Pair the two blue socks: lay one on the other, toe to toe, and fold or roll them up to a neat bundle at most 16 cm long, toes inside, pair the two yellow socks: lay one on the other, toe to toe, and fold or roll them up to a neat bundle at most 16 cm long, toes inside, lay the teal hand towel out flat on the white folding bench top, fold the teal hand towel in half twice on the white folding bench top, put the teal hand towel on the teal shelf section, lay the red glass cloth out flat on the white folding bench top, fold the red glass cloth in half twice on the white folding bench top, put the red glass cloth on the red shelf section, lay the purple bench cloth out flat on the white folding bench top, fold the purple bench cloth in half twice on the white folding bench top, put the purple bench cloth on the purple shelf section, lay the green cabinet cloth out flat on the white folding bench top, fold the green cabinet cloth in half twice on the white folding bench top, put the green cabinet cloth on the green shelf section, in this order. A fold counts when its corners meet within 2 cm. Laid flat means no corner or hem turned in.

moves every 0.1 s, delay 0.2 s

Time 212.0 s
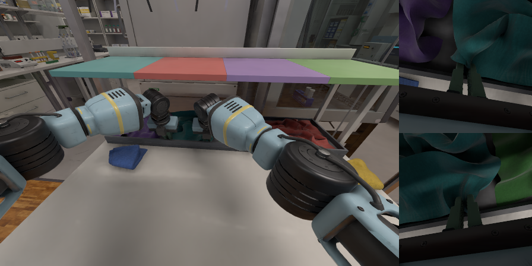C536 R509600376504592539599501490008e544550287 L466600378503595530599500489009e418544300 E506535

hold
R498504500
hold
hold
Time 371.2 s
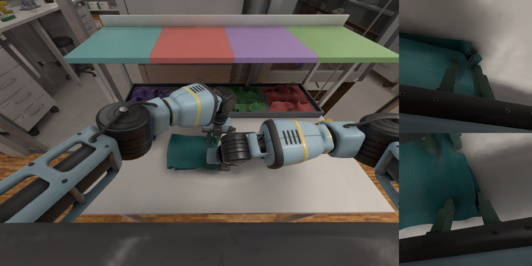C552 R517631316488594531599512500042e599561293 L514631339491599487600509499028e462558298 E500552

R501509500498500498490 L498506501499500500490
R502509499499501497490 L498506501500500499492
R501509499499501497490 L497506501
R501510499498500498490 L496506501500500500493
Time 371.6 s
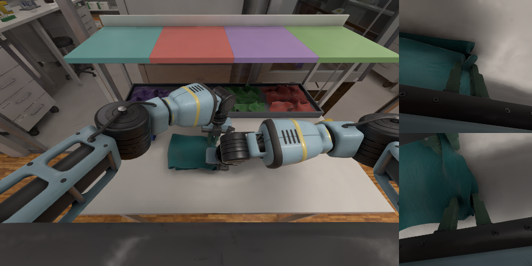C552 R516631316488594530599513500026e598562293 L514631339491599487600509499016e462558298 E500552

R500510499498500498490 L495506501499500501493
R500510499499500498492 L496506501499500500494
R500510499499500498492 L497506501500500500494
R500510498498500499493 L497506501500500500494
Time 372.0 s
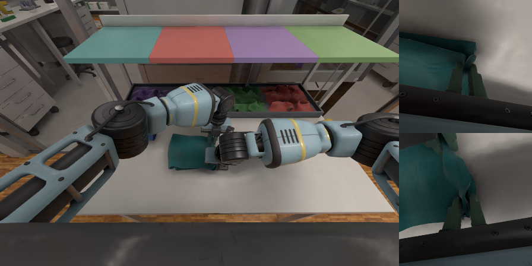C552 R516630316489595531599512500015e597562293 L513631339491599487600509499012e460558298 E500552

R500510498498500499494
R500510498498500499494
R500510498
hold
